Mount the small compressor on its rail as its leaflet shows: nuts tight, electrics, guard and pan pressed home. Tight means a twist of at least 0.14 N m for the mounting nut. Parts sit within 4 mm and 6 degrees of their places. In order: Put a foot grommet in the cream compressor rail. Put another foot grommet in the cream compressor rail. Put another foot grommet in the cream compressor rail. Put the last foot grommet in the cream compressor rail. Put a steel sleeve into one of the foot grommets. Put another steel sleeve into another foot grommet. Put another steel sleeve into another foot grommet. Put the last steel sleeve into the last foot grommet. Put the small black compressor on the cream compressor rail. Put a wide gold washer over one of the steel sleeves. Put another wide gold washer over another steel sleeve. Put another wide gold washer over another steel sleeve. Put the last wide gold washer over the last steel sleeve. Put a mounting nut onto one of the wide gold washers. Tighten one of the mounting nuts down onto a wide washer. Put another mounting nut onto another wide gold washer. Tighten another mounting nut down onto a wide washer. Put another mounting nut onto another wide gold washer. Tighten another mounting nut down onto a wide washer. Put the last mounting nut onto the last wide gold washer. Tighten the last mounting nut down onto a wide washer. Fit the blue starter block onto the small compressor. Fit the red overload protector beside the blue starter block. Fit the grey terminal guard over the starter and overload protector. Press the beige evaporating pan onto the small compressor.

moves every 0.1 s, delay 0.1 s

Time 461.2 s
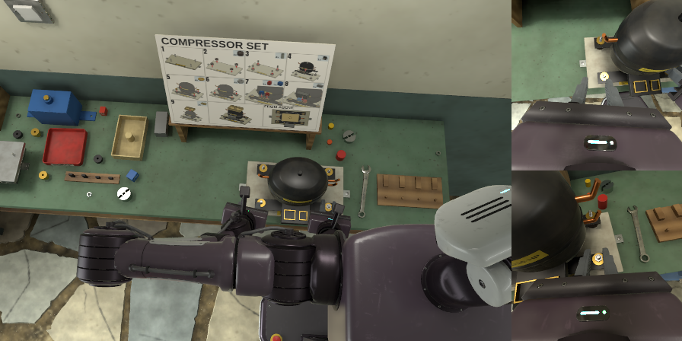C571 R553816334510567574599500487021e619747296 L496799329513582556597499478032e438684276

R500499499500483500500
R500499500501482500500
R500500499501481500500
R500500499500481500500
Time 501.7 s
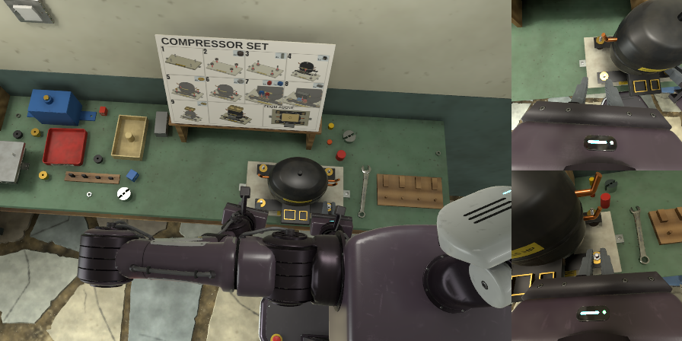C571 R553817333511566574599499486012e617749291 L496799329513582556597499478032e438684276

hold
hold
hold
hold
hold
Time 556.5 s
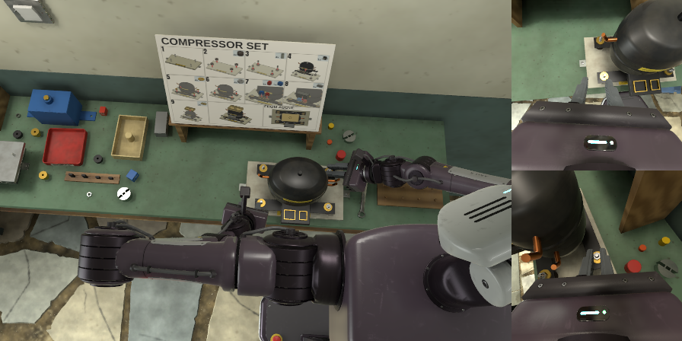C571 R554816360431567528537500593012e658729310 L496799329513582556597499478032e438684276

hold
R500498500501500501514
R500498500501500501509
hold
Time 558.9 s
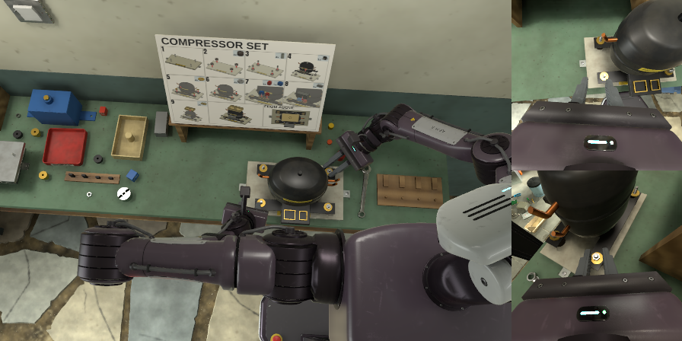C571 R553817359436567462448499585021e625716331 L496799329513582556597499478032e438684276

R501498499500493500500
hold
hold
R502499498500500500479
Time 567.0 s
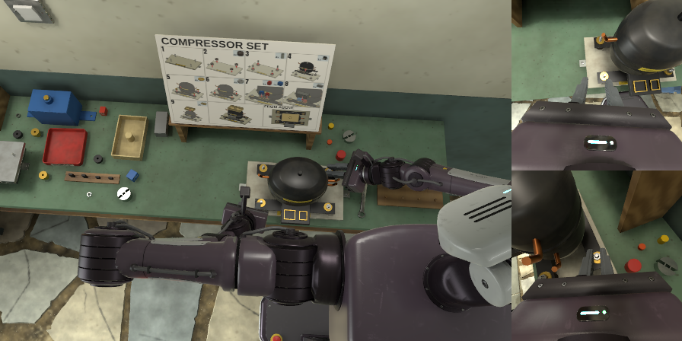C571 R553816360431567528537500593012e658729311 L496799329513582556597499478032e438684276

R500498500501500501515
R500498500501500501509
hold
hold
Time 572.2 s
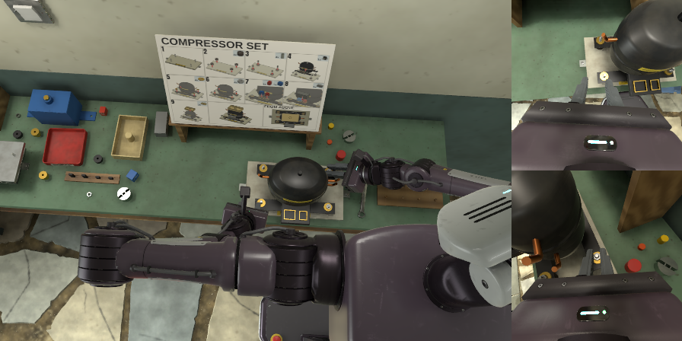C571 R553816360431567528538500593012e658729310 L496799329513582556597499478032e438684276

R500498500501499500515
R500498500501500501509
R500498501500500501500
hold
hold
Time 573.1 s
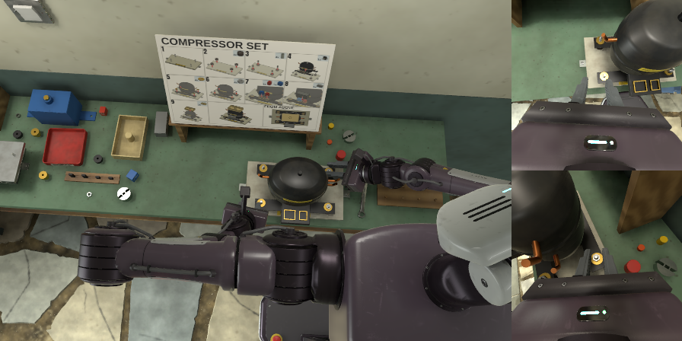C571 R553816360430566527536500593021e658729311 L496799329513582556597499478032e438684276

R500499498500485500500
R500499499500483500500
R501499499500482500500
R501499498500481500500
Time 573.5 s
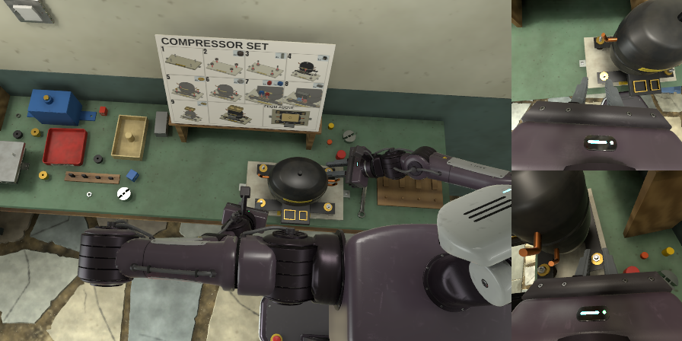C571 R553816360426566510513499599021e654725317 L496799329513582556597499478032e438684276

R501499498500481500500
R501499497500482500500
R501499497500482500500
R501500498500481499500
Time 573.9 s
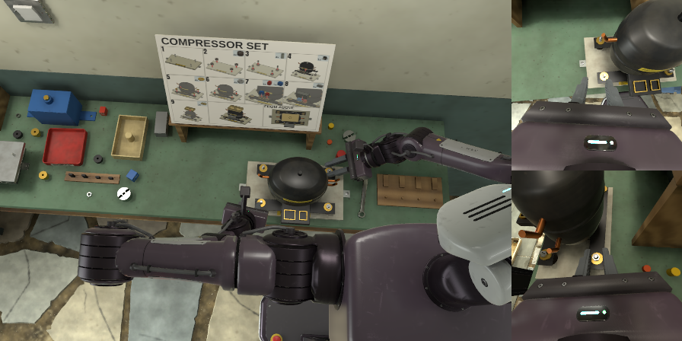C571 R553816359426566489485499599021e645720325 L496799329513582556597499478032e438684276

R501500498500481499500
R501499498500482500500
R501499497500482500500
R502499498500482500500
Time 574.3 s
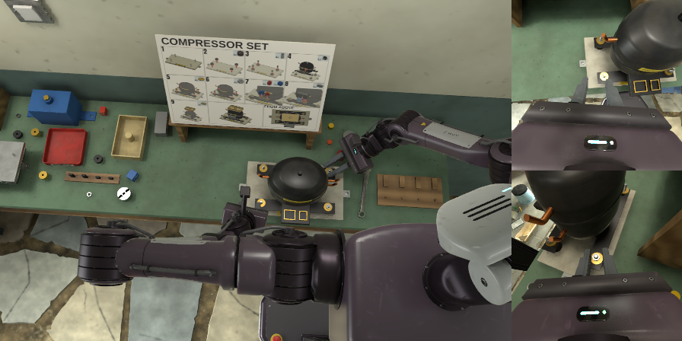C571 R553816359432566468457499590021e629716330 L496799329513582556597499478032e438684276

R502499498500484500500
R501498499501488500500
R500499498501493500500
hold
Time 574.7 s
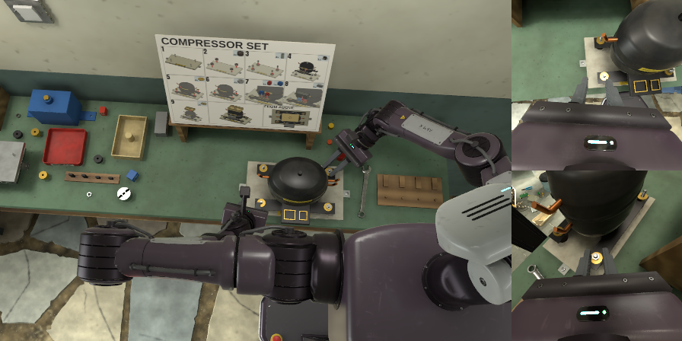C571 R553816359441567455439499579021e616716330 L496799329513582556597499478032e438684276

R502499497
R502499498500501500479
hold
hold
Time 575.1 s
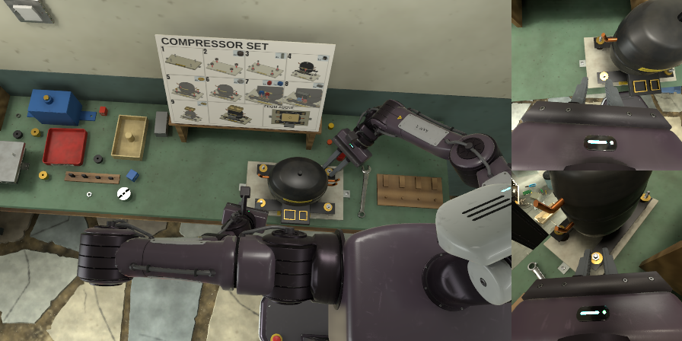C571 R553816359441567454438499579021e616716330 L496799329513582556597499478032e438684276

hold
hold
hold
hold
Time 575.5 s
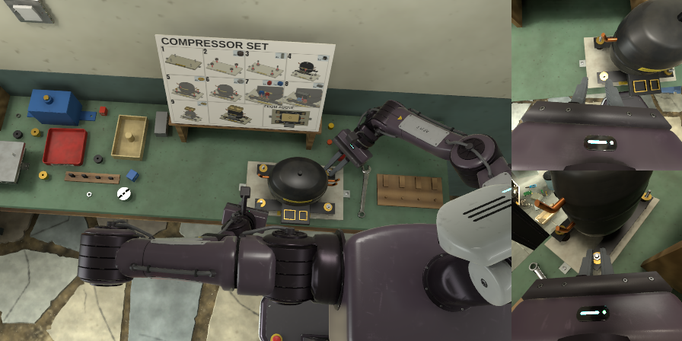C571 R554816358441567454438500579012e616716330 L496799329513582556597499478032e438684276

R500499500501505500500
R500499500501511500500
R499499501500515500500
R499499501500517501500
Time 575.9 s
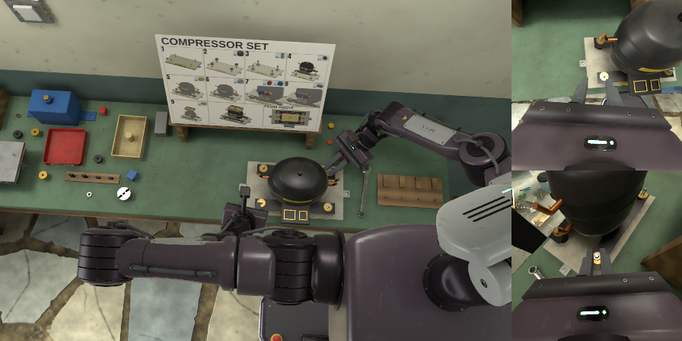C571 R553817359437567461447500585012e626716331 L496799329513582556597499478032e438684276

R499498501501518501500
R499498501500519500500
R499498501500519501500
R499498501501518501500
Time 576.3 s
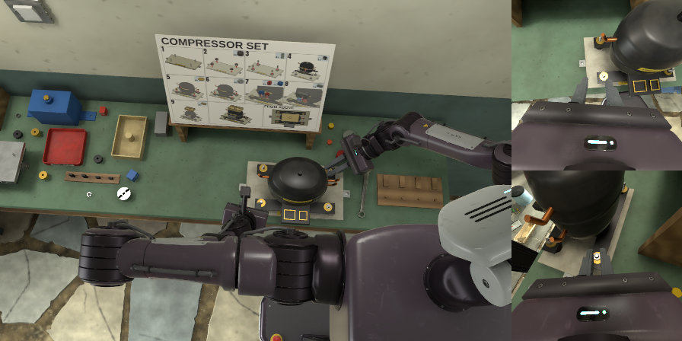C571 R553817359428567480473500596012e643720326 L496799329513582556597499478032e438684276

R499498501500518501500
R499498501500519501500
R500498502500519501500
R500498502500518501500
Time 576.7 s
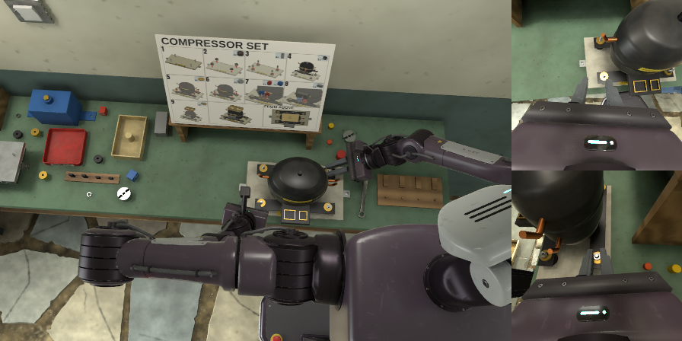C571 R553817359426567499498500600012e651723320 L496799329513582556597499478032e438684276

R500498502500518501500
R500498501500518501500
R500498501501515501500
R500498501501512501500
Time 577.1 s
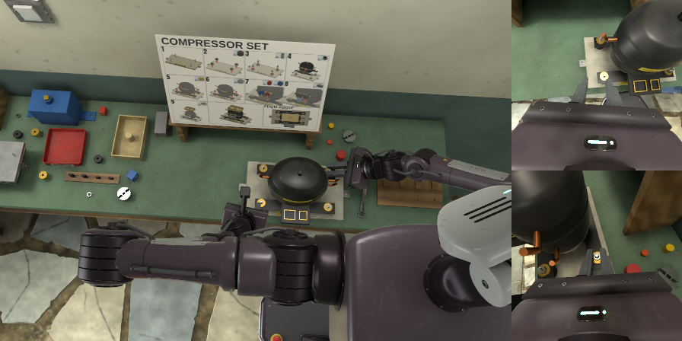C571 R553817360429567522529500596012e658729311 L496799329513582556597499478032e438684276

R500498501500507501500
hold
hold
R500498501500500501515
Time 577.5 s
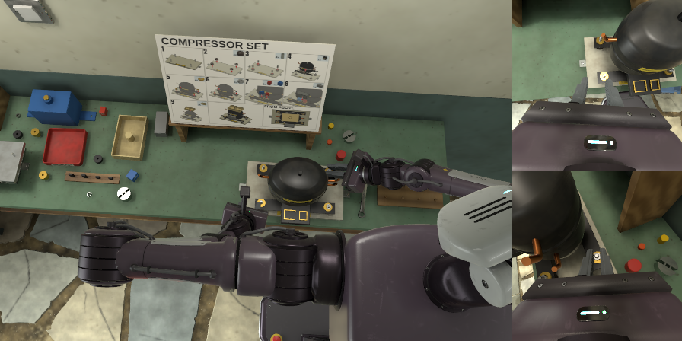C571 R553817360431567528538500593012e658730310 L496799329513582556597499478032e438684276

R500498501500500501509
hold
hold
hold
R501500497
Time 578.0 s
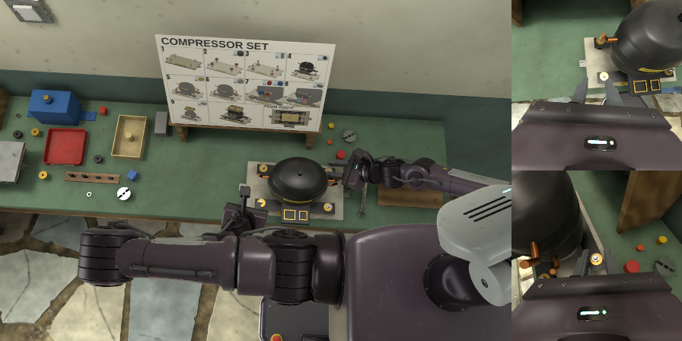C571 R553816361431566528538500593021e658730310 L496799329513582556597499478032e438684276

hold
hold
R501500498501497500500
R500499498501492500500
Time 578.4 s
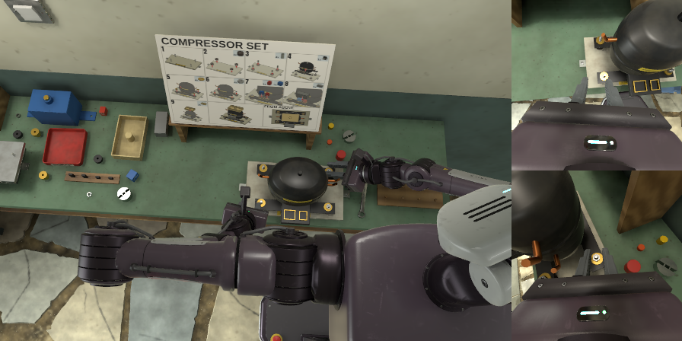C571 R553816360430566528537500593021e658730310 L496799329513582556597499478032e438684276

R500499499500487500500
R501499499500484500500
R501499498500482500500
R501499498500481500500
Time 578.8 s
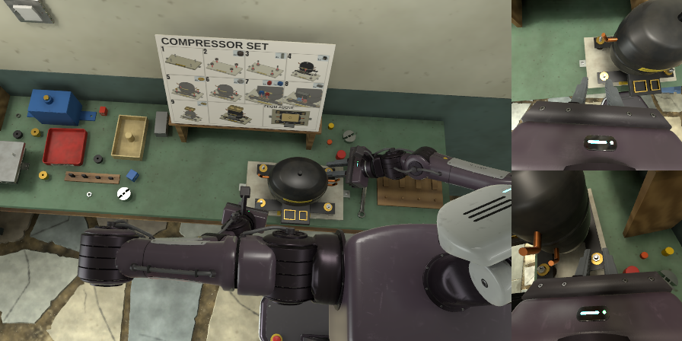C571 R553816360426566510513499599021e655726316 L496799329513582556597499478032e438684276

R501499498500481500500
R500499498500482500500
R500500498500482499500
R501500498500481499500
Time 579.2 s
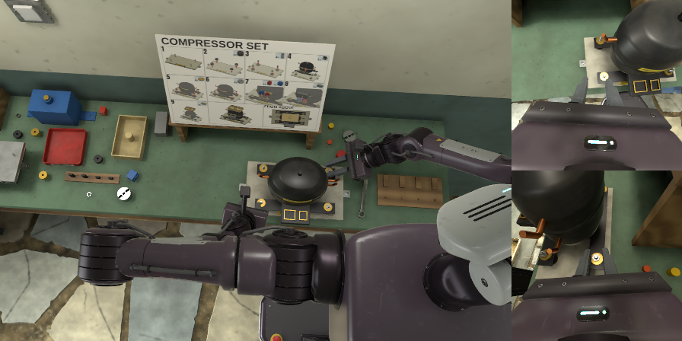C571 R553816360426566489485499599021e646721324 L496799329513582556597499478032e438684276

R501499498500481500500
R501499498500482500500
R502499497500482500500
R502499497500482500500
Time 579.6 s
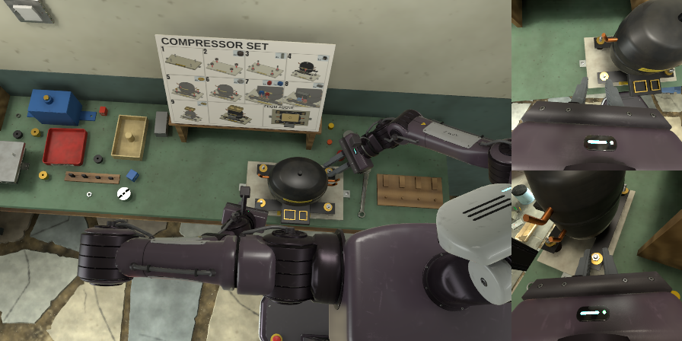C571 R553816359432566468457499590021e632717330 L496799329513582556597499478032e438684276

R501499498500483500500
R501499498500486499500
R501498499501491499500
R501498499501496500500
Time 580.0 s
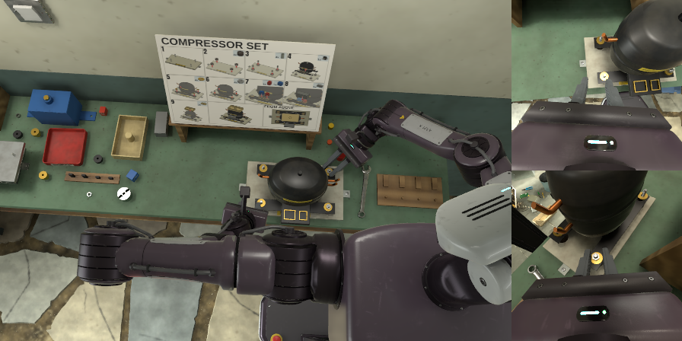C571 R553816359441567455439500579021e617716330 L496799329513582556597499478032e438684276

hold
hold
R501499498500500500479
hold
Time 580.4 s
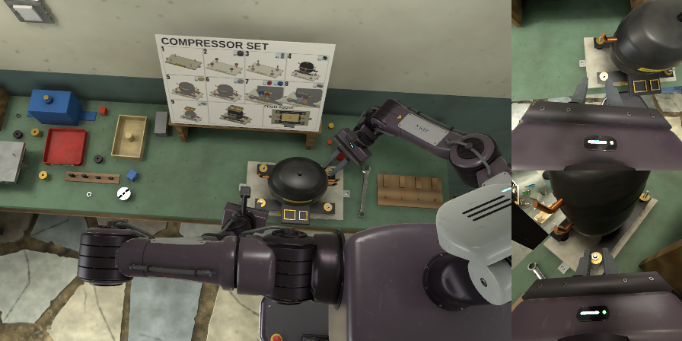C571 R553816359441567455438499579021e616716330 L496799329513582556597499478032e438684276

R501499497
hold
R501499499
hold
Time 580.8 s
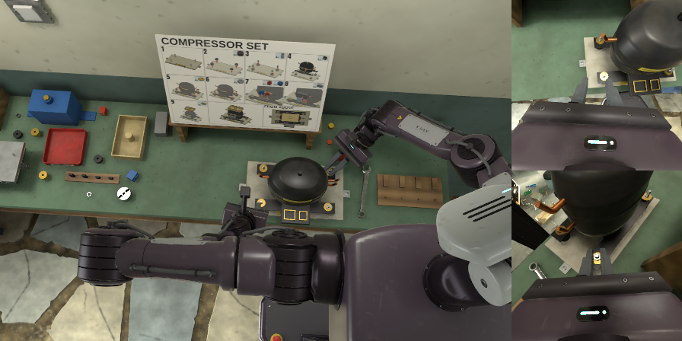C571 R554816358441567454438500579012e616716330 L496799329513582556597499478032e438684276

R500499501500503501500
R500499501501508501500
R500499501501513500500
R500499501500516500500
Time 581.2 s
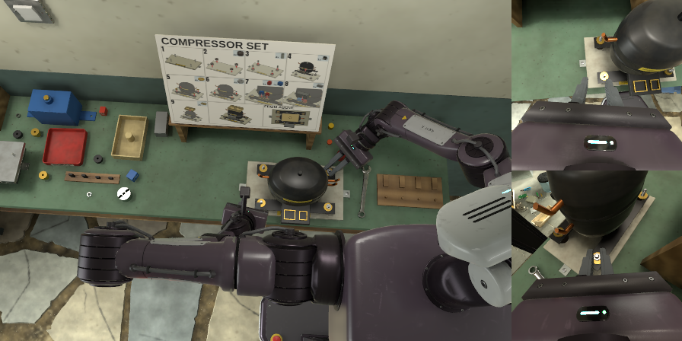C571 R553816358438567459445500583012e620716331 L496799329513582556597499478032e438684276

R500499501500518500500
R500499501501519500500
R500499501501519501500
R500499501500519501500
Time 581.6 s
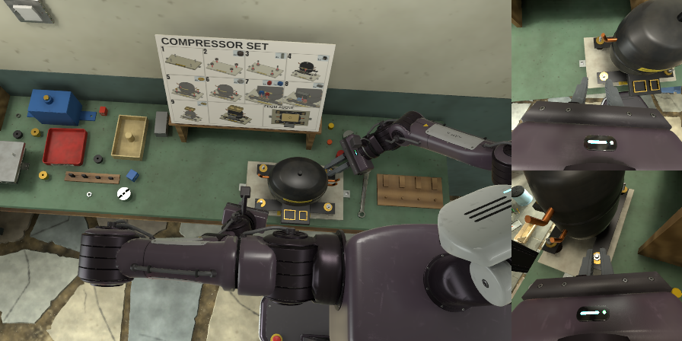C571 R553816359428567480473499596012e641720326 L496799329513582556597499478032e438684276

R500499501500519500500e525508487
R500498502500518500500
R500498502500518501500
R500498502500518501500
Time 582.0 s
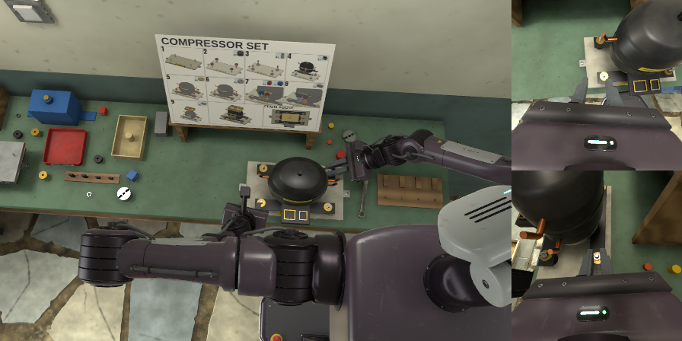C571 R553816359426567501501500600011e652723320 L496799329513582556597499478032e438684276

R500498501500518501500
R500498501500519501500
R500498501500517501500
R500498501501514501500
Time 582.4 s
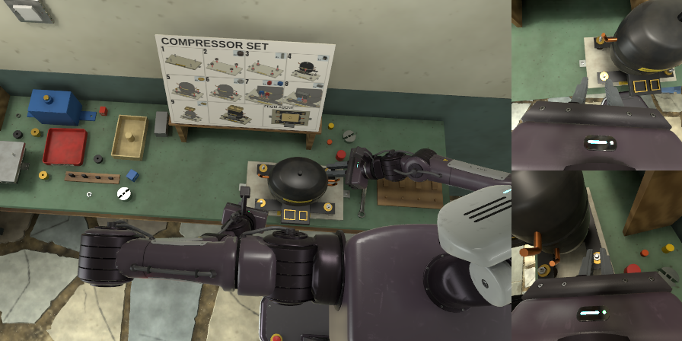C571 R553816360429567522529500596011e657728312 L496799329513582556597499478032e438684276

R500498501500509501500
R500498500500504501500
hold
hold
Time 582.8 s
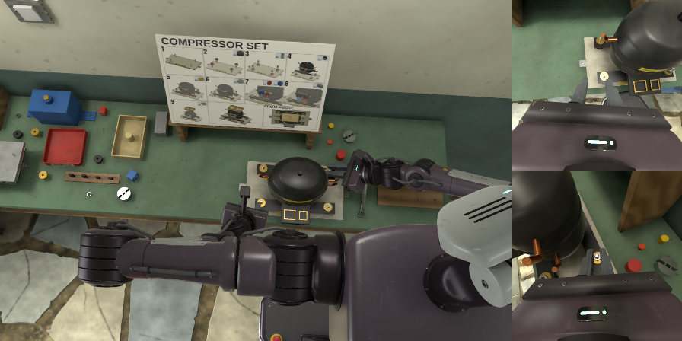C571 R553816360431567528538500593011e658730310 L496799329513582556597499478032e438684276

R500498500501499500514
R500498500501499500509
hold
hold
hold
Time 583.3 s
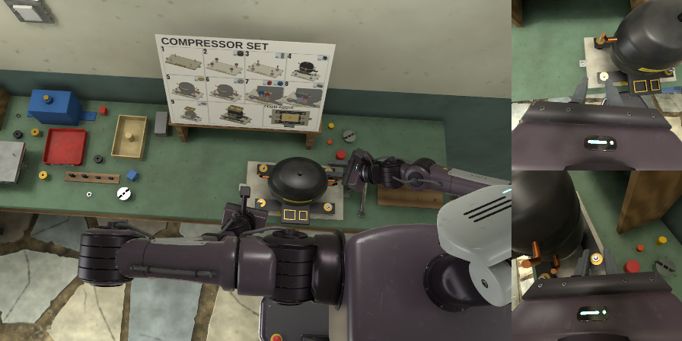C571 R553816361431566528537499593025e658729310 L496799329513582556597499478032e438684276

hold
hold
R501500498500495500500
R501500498500489500500
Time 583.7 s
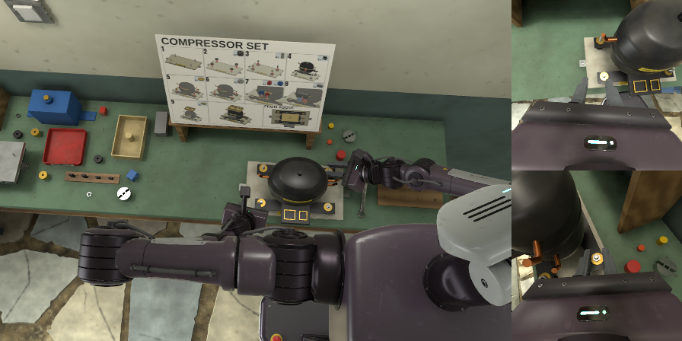C571 R553816360430566527536500593020e658729310 L496799329513582556597499478032e438684276

R501499499500485500500
R501499499500483500500
R500499499500482500500
R501499498500481500500
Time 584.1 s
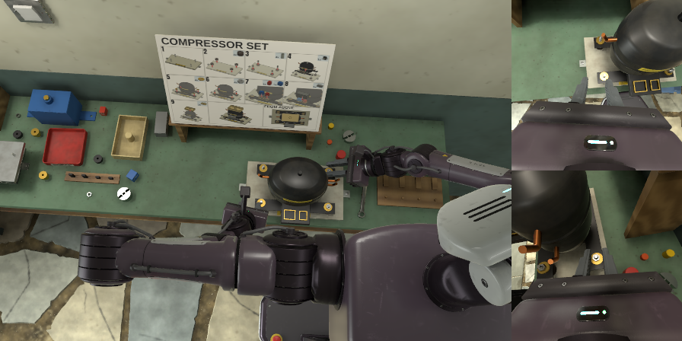C571 R553816360426566508510499600020e654725317 L496799329513582556597499478032e438684276

R501499498500481500500
R501500497500482500500
R500499497500482500500
R501499498500481499500
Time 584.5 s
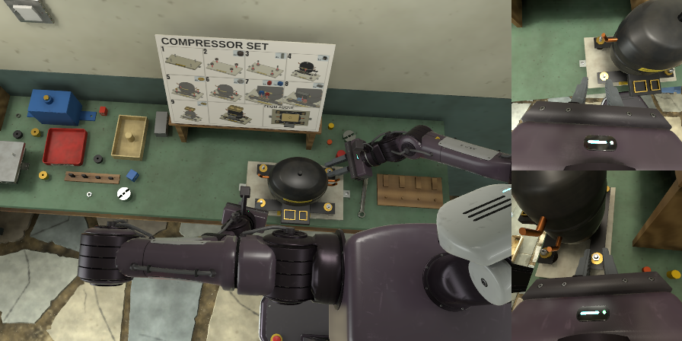C571 R553816359426566489485499599020e648721323 L496799329513582556597499478032e438684276

R501499498500481499500
R501499498500482500500
R501500497500482500500
R502500498500482500500
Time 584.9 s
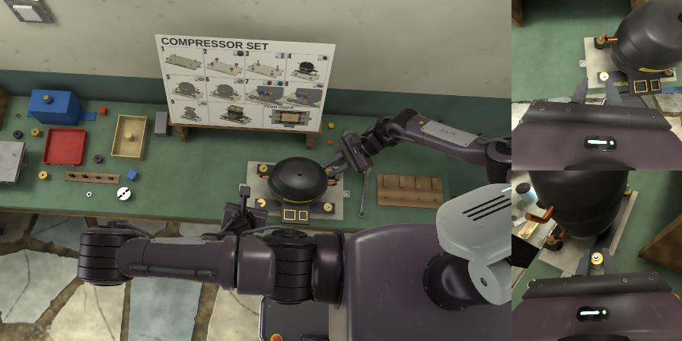C571 R553816359434566466454499589020e629716330 L496799329513582556597499478032e438684276

R501499498500484500500
R501498499501488500500
R501498498501493500500
hold
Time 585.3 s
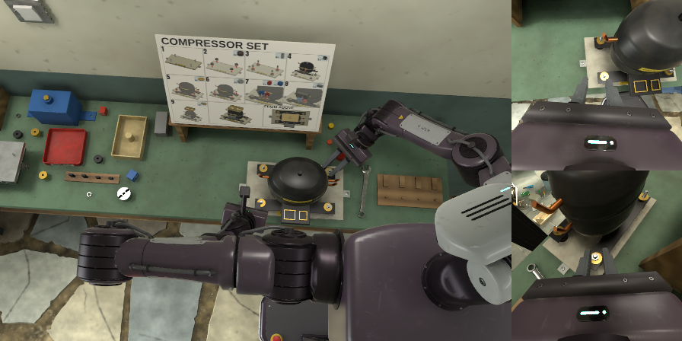C571 R553816359441567455439499579020e617716330 L496799329513582556597499478032e438684276

hold
R502499498500501500479
R501499498
hold
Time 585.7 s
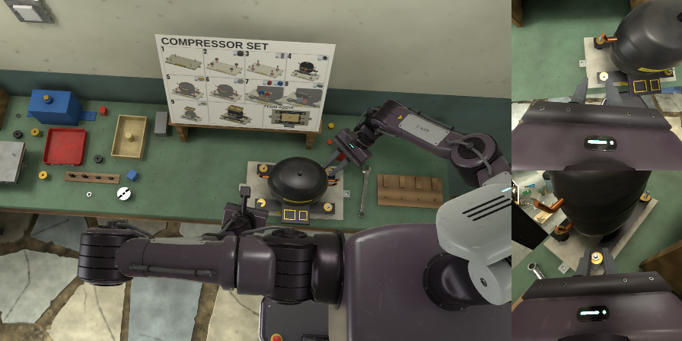C571 R553816359441567455438499579019e616716330 L496799329513582556597499478032e438684276

hold
hold
hold
R499499500500501500500
R499499500500505500500
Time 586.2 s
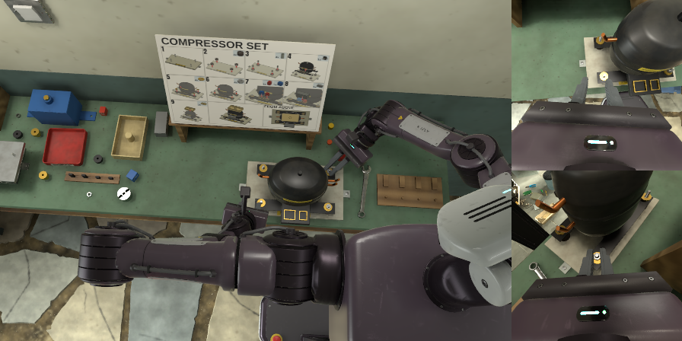C571 R554816359441567454438500579011e616716330 L496799329513582556597499478032e438684276

R499499500501510500500
R499499500501515501500
R499499500500518501500
R499499500500518501500
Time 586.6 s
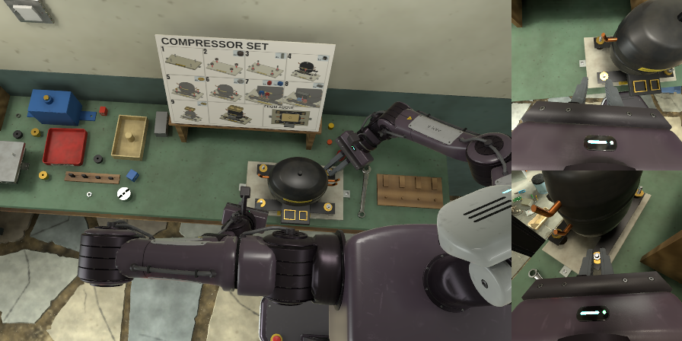C571 R554816359434567465453500588011e631717330 L496799329513582556597499478032e438684276

R498499501500518501500
R498499501500518501500
R498499501501519501500
R499499501500519501500
